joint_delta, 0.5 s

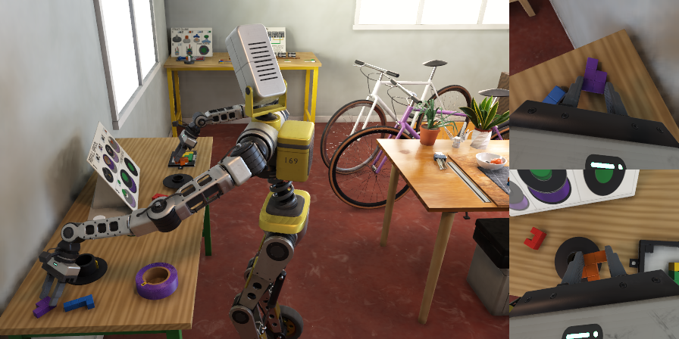R joints 54 66 -65 101 -106 49 1, 521 -284 108, 50 31 -81, 52 -85 -1, 39. L joints 58 41 -58 37 -147 62 72, 578 576 28, 23 55 -81, 92 -39 0, 40. Torso joints 448. Base. Camera -242 1371 951, 20 -87 -45, -97 -23 0

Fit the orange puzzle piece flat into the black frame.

R522499500314565478435490 L500500500499500499500490 B500500500
